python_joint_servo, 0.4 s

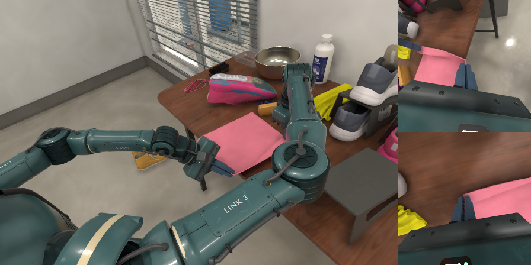R joints 94 54 -93 53 93 -92 -44, 547 -493 42, 0 1 -100, -68 73 1, 4. L joints 82 -16 -91 71 -103 43 -48, 399 -321 36, 11 -71 -70, -63 49 -60, 2. Torso joints 205. Camera -18 -404 579, 71 25 -66, 19 -97 -16
right.servo_j([1.640, 0.943, -1.627, 0.917, 1.616, -1.599, -0.771])
right.gripper.move(0.004)
left.servo_j([1.436, -0.278, -1.587, 1.236, -1.806, 0.754, -0.841])
left.gripper.move(0.002)
torso.move(0.205)

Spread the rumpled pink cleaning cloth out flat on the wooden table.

right.servo_j([1.594, 0.998, -1.623, 0.966, 1.612, -1.555, -0.777])
right.gripper.move(0.006)
left.servo_j([1.362, -0.285, -1.606, 1.228, -1.834, 0.666, -0.852])
left.gripper.move(0.000)
